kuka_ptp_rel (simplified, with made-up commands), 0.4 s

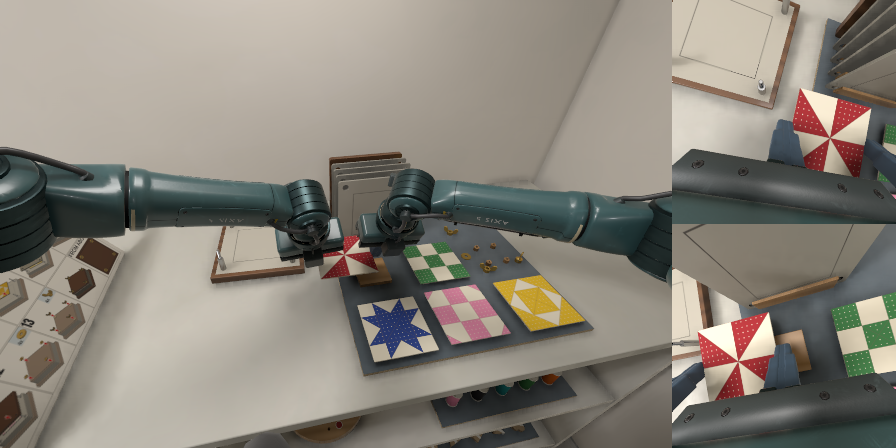R joints 79 46 -88 103 -119 70 -116, 543 -189 72, 42 5 -90, -3 -100 -7, 0. L joints 97 2 -112 79 -105 61 86, 545 -57 72, 42 -6 -90, 0 -100 7, 0. Torso joints 333. Base. Head -12 38. Camera 114 -17 494, 77 -16 -61, -20 -98 0

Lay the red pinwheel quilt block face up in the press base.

R: PTP_REL {A1 0.73, A2 -2.64, A3 0.28, A4 -0.83, A5 0.05, A6 1.58, A7 1.55}
L: PTP_REL {A1 0.82, A2 3.05, A3 0.18, A4 2.14, A5 0.28, A6 -0.31, A7 -1.61}
